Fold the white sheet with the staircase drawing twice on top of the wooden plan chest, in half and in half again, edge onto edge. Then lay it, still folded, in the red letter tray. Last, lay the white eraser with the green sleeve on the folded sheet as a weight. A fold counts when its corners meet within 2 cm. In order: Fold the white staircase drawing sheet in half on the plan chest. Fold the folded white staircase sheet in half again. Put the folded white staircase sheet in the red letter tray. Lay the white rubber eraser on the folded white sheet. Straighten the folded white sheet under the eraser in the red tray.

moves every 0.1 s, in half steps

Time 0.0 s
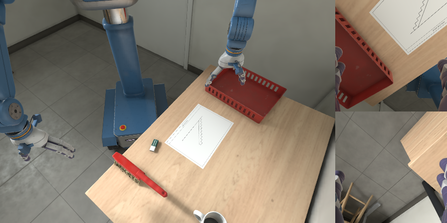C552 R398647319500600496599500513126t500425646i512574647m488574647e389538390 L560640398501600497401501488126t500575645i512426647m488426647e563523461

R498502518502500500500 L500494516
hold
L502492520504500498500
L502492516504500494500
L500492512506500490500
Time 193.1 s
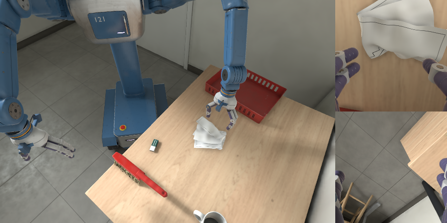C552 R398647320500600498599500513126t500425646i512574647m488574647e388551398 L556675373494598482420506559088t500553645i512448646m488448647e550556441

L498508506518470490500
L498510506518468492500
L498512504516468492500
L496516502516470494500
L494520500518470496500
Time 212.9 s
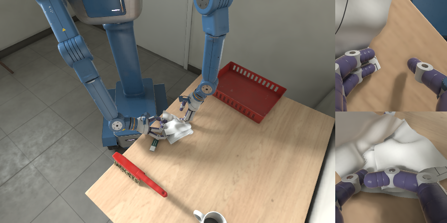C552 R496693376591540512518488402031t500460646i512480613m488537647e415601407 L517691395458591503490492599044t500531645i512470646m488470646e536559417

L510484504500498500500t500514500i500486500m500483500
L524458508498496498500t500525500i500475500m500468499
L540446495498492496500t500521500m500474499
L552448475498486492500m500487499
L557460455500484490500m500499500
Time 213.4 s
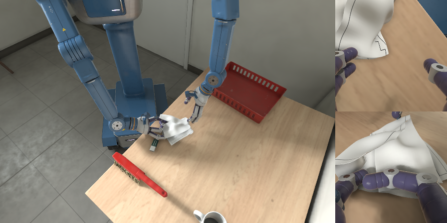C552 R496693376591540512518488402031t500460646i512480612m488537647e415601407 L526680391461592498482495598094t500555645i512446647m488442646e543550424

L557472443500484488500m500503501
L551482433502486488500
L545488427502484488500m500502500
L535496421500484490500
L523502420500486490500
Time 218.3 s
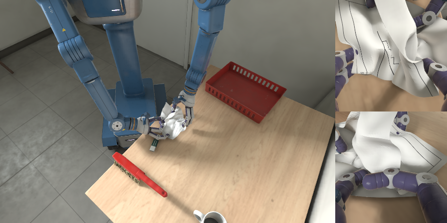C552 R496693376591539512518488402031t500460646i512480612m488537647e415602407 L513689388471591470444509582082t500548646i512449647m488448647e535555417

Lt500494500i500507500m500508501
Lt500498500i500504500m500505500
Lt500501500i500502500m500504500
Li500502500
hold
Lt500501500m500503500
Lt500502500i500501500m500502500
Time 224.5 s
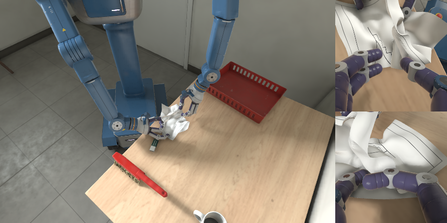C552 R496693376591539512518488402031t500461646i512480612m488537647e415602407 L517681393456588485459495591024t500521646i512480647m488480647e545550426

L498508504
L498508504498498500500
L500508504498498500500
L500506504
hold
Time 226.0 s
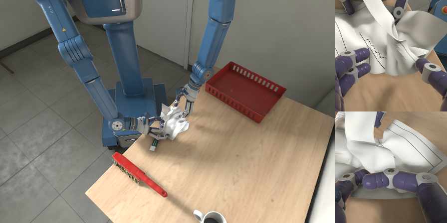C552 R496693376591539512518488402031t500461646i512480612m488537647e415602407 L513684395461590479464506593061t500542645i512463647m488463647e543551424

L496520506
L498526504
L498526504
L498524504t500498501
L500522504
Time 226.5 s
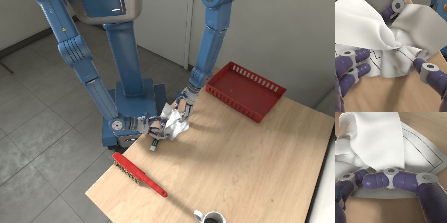C552 R496693376591540512518488402031t500461646i512480612m488537647e415602407 L513690395461590479464506593058t500539645i512463647m488463647e540556421

L500520504
L500518504
L500514502
L500512502
Lt500499500
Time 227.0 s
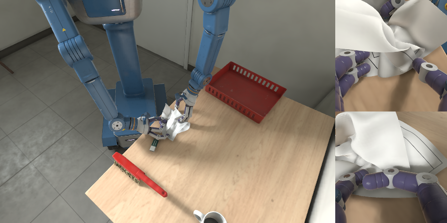C552 R496693376591540512518488402030t500461646i512480612m488537647e415602407 L513692396461589479464506593058t500538646i512463647m488463647e539559420

hold
hold
hold
hold
hold
R496490512502500502500
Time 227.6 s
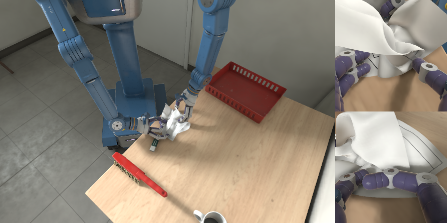C552 R496693376591539512518488402030t500461646i512480612m488537647e415602407 L513692396461589479464506593057t500538645i512463647m488463647e539559419

R492484512
R484474508500498500500 Lm500499500
R472468506498498500500 L500506504502500498500
R460470505
R454474501
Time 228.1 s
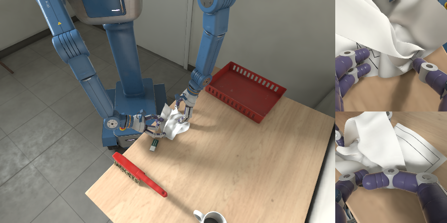C552 R490689376591541511518487403031t500461646i512480612m488539647e415592402 L513692395461590480465505593057t500538646i512463647m488464646e539559419

R456480499 L500506504502498500500m500498501
R464486501
R480490504
L500506506m500497501
hold
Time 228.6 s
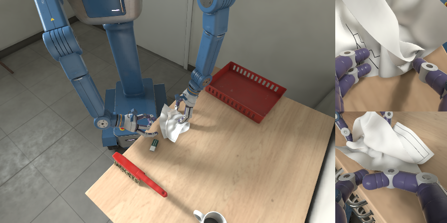C552 R483686375591541512519487403031t500461646i512480612m488539647e412587399 L513692395461590480464505593058t500538646i512463647m488464646e538559419

hold
L498500506500500500500m500496502
hold
Lm500497501
hold
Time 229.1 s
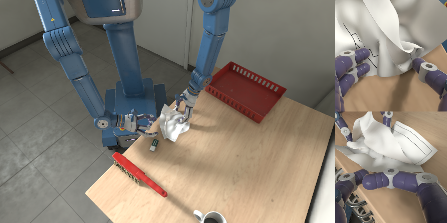C552 R483686375591541512519487403031t500461646i512480612m488539647e412587399 L513692395461590480465505593058t500538646i512463647m488462647e539558419

Lt500500499
Lm500498500
Rt500496501i500507509m500499499 Lt500503500i500498500m500496500
Rt500482500i500558535 L500504500t500516500i500486500m500483499
L502508492502498502500t500529499i500475500m500469498
L504508490t500522500m500466497
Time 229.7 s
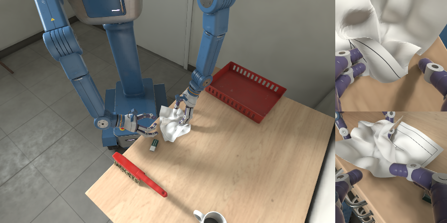C552 R483686375591541512519487403064t500447646i512519643m488538646e412587399 L514692394461590480464505593084t500553646i512451647m488452647e538559419

Rt500494499 L504508490m500470496
Rt500500498 L504504492t500502500m500483495
Rt500512499 L504502492500502500500m500503501
Rt500517500 L504500492m500512503
Rt500506500i500499500m500499500 L504500492t500495501m500513504
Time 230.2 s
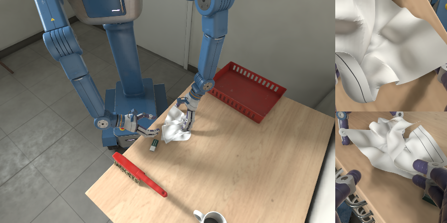C552 R483686375591541512519487403071t500449645i512538647m488538646e412587399 L515693391460590482465503594117t500567644i512438647m488427644e537560418

Rt500509499i500493499m500492499 Lt500495501m500507502
Rt500505500i500501500m500501500 Lt500491502i500505501m500508503
Ri500502500m500502500 L500504504500500500500t500483503i500512502m500513504
Rt500502501m500504501 Lt500475503i500518502m500520504
Rt500501500 Li500513501m500519503
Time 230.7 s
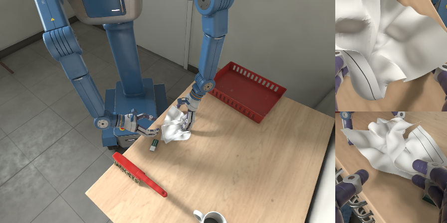C552 R483686375591541512519487403060t500460646i512537646m488537646e412587399 L515693390460590482465503594097t500556647i512449648m488436647e537559418

Lt500486501m500516502
L500508504t500496499i500499499m500509500
Lt500504499i500494499m500504500
Lt500508498i500492498m500501499
R500494506 Lt500506499i500495499m500502500
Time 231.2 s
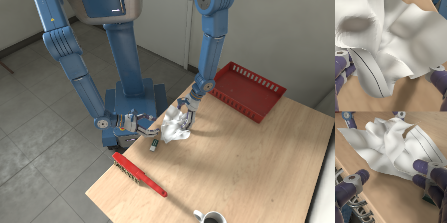C552 R483686375591541512519487403060t500461645i512537646m488538647e412587399 L515692389460590482465504594084t500549647i512452648m488442647e537559418

hold
hold
hold
R500496506498500500500t500505500i500495500m500495500 L500502504506502502500
Rt500512500i500488500m500488500 L502500504512506504500
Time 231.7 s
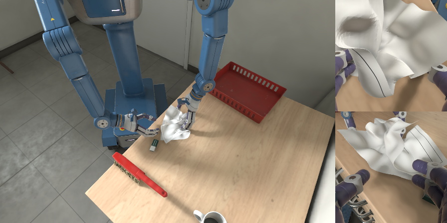C552 R483686375590541512519486403055t500463645i512535646m488536647e412587399 L515692389459590484467502594091t500553646i512448647m488442646e536559417

R500494508496498498500t500512500i500488500m500488500 L502498506512506504500i500501500m500503501
R498494508496498498500t500512500i500488500m500487500 L500500506510504504500
R498494508496498498500t500512500i500488500m500487500 L498502500506496502500t500506500i500494500m500501501
R498496508496498500500t500512500i500488500m500487500 L494504496504492502500t500510500i500489500m500497501
R498496508496498500500t500509500m500492500 L492504492502490502500m500496500
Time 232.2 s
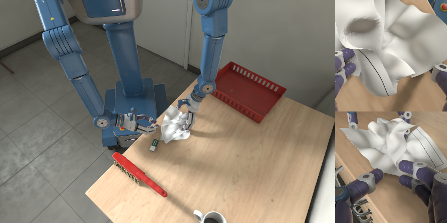C552 R482686376590541512520483404017t500482646i512517647m488516647e412587399 L515692388458590487465497594102t500560646i512441647m488442647e535559417

Rt500508497i500494498m500493497 L492504490502488502500m500494500
R500496506498498498500t500504500i500496500m500496500 L492504490502488502500m500494500
R500496508496498498500t500507497i500494498m500493498 L492504490502488502500m500494500
R498496508496498498500t500516493i500488495m500487495 L492504490502490502500m500494500
R498494506496498500500t500503499i500498499m500497499 L492504488502490502500
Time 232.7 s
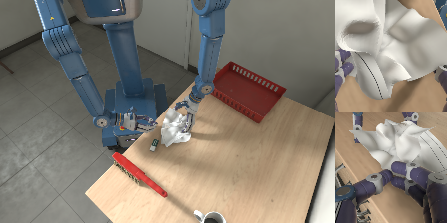C552 R482686377591540512521480404000t500494642i512508644m488507644e412586399 L514691385459590484457497590108t500563646i512438647m488438647e533559415

R498494506496498500500t500507498i500494499m500494498 L492504488502488502500m500496499
R500496508t500494503i500505502m500504502 L492504490502488502500
R500496508498498498500t500493504i500504503m500505503 L492504492500490502500
R500496508496498498500 L494504492500490502500
Rt500496502m500503501 L494504496m500499500
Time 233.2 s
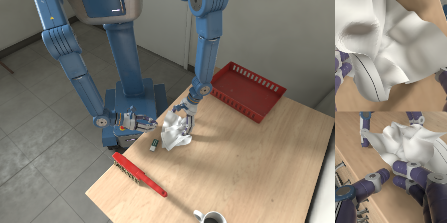C552 R482686377591541512523476406004t500489645i512511647m488510647e412586399 L512692382461590480448496585109t500563646i512438647m488436646e531559414

hold
Rm500501500
Lm500500501
Lm500501501
hold
Lm500502501
R514500504504502500500
R538508501510504498500
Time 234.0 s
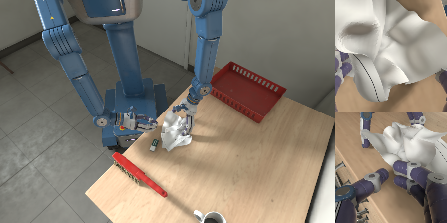C552 R483686377591541512522477405005t500488646i512511647m488511647e412587399 L512692381462590480447497585109t500564646i512438647m488436646e530559414

R552510503512504496500 L496504504m500502501
R552508505510504496500 L494504504m500503501
R542506507506504498500
R532506509 L492504504
R520504510 Lm500504501
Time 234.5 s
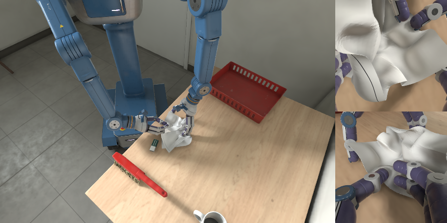C552 R495690377592538512520484403006t500488646i512511647m488511647e415597405 L512692381462590480447497585109t500564646i512438647m488436646e530559413

R508504508500500498500
R500504508 L494504506m500505501
R496504510 L492504506m500506501
R496500510 Li500501500
hold
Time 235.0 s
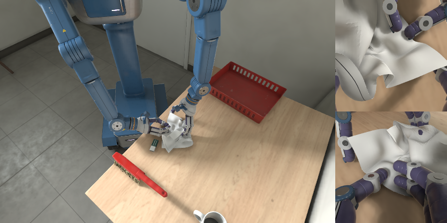C552 R496692377592537512520484403007t500487646i512511647m488511647e415603408 L511692381462590480447497585110t500563646i512438647m488435646e530559413

Lm500508502
Rt500501499
Lm500509502
hold
L498500508m500510502
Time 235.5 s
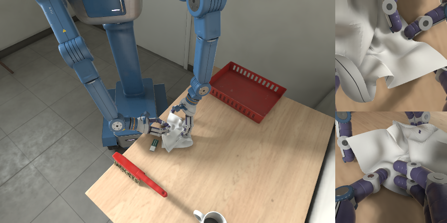C552 R497692377592536512519483403006t500487645i512511647m488511646e414603408 L511692381462590480447497585109t500564646i512438647m488436646e530559413

Rt500502500 L508488514
L518474520502500502500
L526460520504500502500
L528450520508502500500
L524446516512504500500m500497500
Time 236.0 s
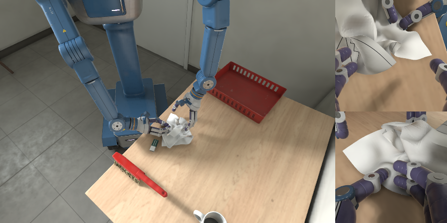C552 R497692377592536512520483403006t500488646i512511647m488511646e414603408 L516684385461590483448494585105t500564646i512438647m488445648e537552419

Rm500501501 L520442510514506498500m500494499
L516442498516508496500
L514446490516506494500m500496499
L508468492512504494500
Rt500499500m500502501
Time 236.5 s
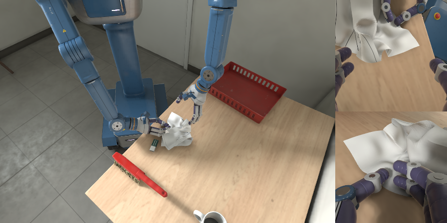C552 R497692376592536512519483403005t500489645i512511647m488510646e414603408 L519671384463593495452485587107t500563646i512438647m488439647e538541423

hold
hold
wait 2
Rm500503501 L504498504
hold
hold
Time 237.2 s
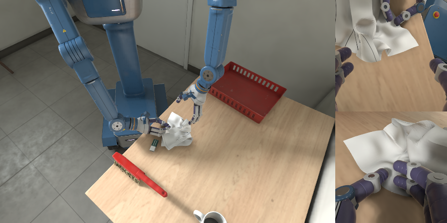C552 R497692377592536512519483403006t500488645i512511647m488510646e414603408 L519670384463593496452485587107t500563646i512438647m488438647e538541423

Rm500503502 L502498502t500498500m500501500
L502490496502500498500t500487500i500511500m500512500
L502482490504502496500
L500480486506502494500i500511500m500511500
Rm500504502 L500480484506502494500t500496500i500511500m500511500
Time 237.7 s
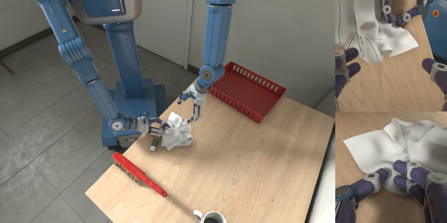C552 R497692377592536512519483403006t500488645i512511647m488510646e414603408 L519668382465594499453484587085t500551646i512449647m488450647e535539422

L500480482506502494500t500497500i500511500m500512500
L498480482506504496500t500495500i500511500m500512500
L496482482506504496500t500492500i500512500m500512500
L496484482506502494500t500491500i500512500m500512500
L494486482506502494500t500492500i500512500m500512500
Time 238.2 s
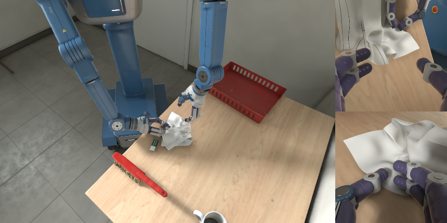C552 R496692377592536512519483403006t500488645i512511647m488510647e414603407 L518663377470595505455482587059t500543646i512466647m488467647e528536418

L494488482506502494500t500489500i500507500m500505500
Rm500505502 L492492482504502496500t500488500i500506500m500505500
L488496482504502496500t500488500i500504500
L486498482504502496500t500496499i500505499m500506499
L486498482502502496500t500488496i500512497m500511497
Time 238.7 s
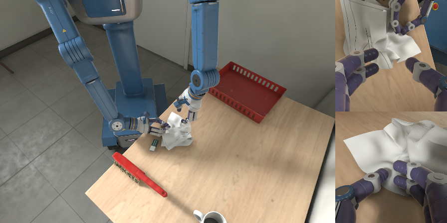C552 R496692377592536512519483403006t500488645i512511647m488510647e414603407 L514661371474596509456480587035t500528646i512476647m488476647e521536414

L484500482502500496500t500497500i500501500m500501500
L484502482502500496500m500497501
L484504484502502496500i500495501
L482506484502502496500t500501500
L484506486
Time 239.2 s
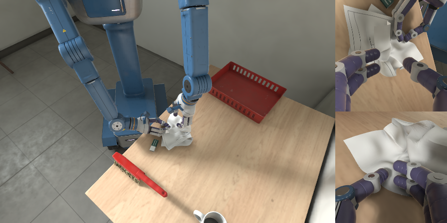C552 R496692377592536512519483403006t500488645i512511647m488511647e414603407 L510662366478597512456480588031t500525646i512477647m488477647e513538411

Rm500505502 L484504488502500498500
L486502490502500496500
Rm500506502 L488502490
L490504490500502498500
L492504492500502498500
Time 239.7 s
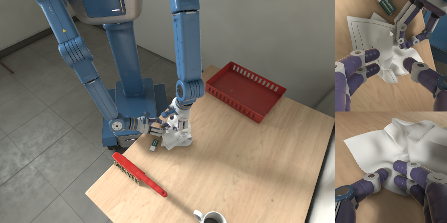C552 R496692377592536512519483403006t500488645i512511647m488511647e415603408 L506663363481597513456480588031t500525645i512476646m488476647e508540408

L494502496
hold
hold
hold
L500516506496506498500t500512500i500488500m500488500
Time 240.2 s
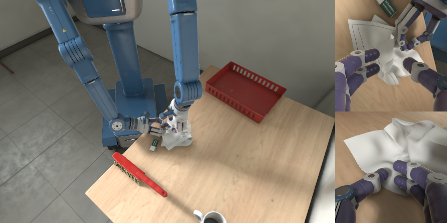C552 R497692377592536512519483403006t500488645i512511647m488511646e415603408 L505663362482598513457480588032t500526645i512476647m488476647e507541408

L496532508494510496500
L496540508m500490500
L498542508498502500500
L498544506
L500540504
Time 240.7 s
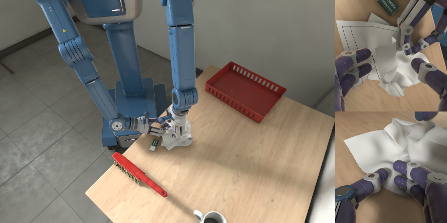C552 R497692377592536512519483403006t500488645i512511647m488511646e415603408 L504673364484598511460483590055t500537645i512465647m488465647e506547406

L500538504
L500532504
L500524504
L500516504
L500508504
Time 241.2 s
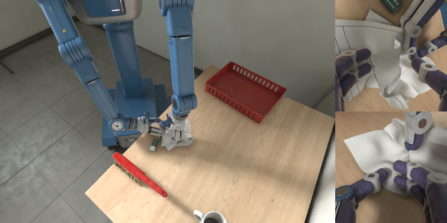C552 R497692377592536512519483403006t500488645i512511647m488511646e415603408 L504681364484598511460483590055t500537645i512464647m488465647e506554405

hold
hold
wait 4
L500500500
hold
Rm500506503
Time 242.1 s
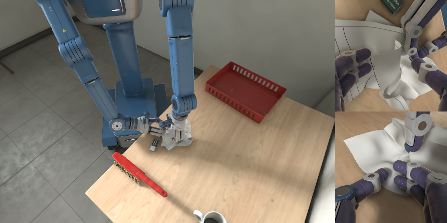C552 R496692377592536512519483403006t500488645i512511647m488511647e415603408 L504681364484598511460483590055t500537645i512464647m488465647e506555405

hold
Lt500495500i500505500m500505500
hold
Lt500495500i500505500m500505500
L500498504t500495500i500505500m500505500
Lt500495500i500505500m500506500
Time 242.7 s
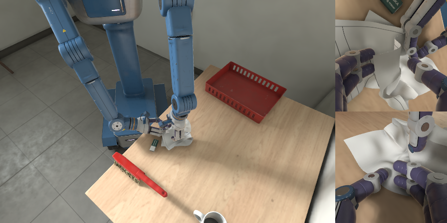C552 R496692377592536512519483403006t500488645i512511647m488511647e414603407 L504681364484598511460483590042t500530645i512471647m488471647e506554405

L500500502t500495500i500505500m500506500
Lt500495500i500505500m500506500
Lt500495500i500505500m500506500
Rm500507502 Lt500495500i500505500m500506500
Lt500495500i500505500m500506500
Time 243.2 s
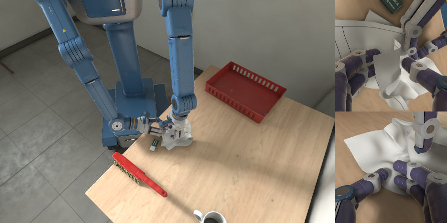C552 R496692377592536512519483403006t500488645i512511647m488511647e414603407 L504681364484598511460483590028t500523645i512477647m488479647e506554405

Lt500495500i500505500m500506500
Lt500495500i500505500m500506500
Lt500495500i500505500m500506500
Lt500495500i500505500m500506500
Lt500495500i500505500m500506500
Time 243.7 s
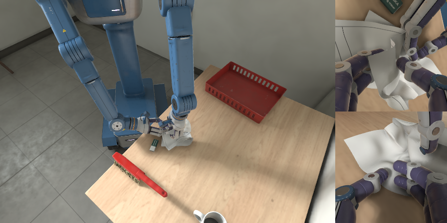C552 R496692377592536512519483403006t500488645i512511647m488511646e415603408 L504681364484598511460483590011t500515645i512485647m488488647e506554405

Lt500495500i500505500m500506500
Lt500495500i500505500m500506499
Lt500495500i500505500m500506499
Lt500495500i500505500m500506500
Lt500495500i500506500m500505500
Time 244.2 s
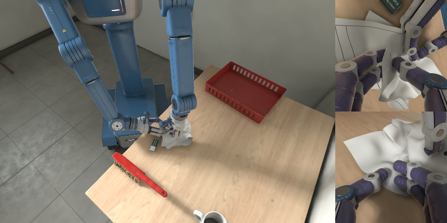C552 R496692377592536512519483403006t500488645i512511647m488511646e415603408 L504681364484598511460483590000t500508646i512492647m488496647e506554405

Lt500494500i500506500m500505500
Lt500494499i500506499
Lt500497499i500503499
Lt500490495i500508496m500510495
Lt500484492i500513494m500514493
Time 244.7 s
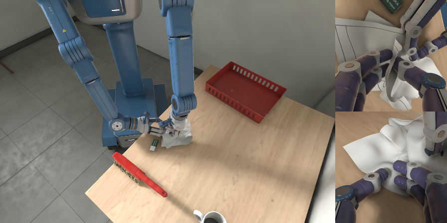C552 R496692377592536512519483403006t500488645i512511647m488511646e415603408 L504681364484598511460483590000t500507647i512494648m488497648e506554405

Lt500481490i500515493m500516492
Rm500506503 Lm500516492
Li500515493
hold
hold
hold
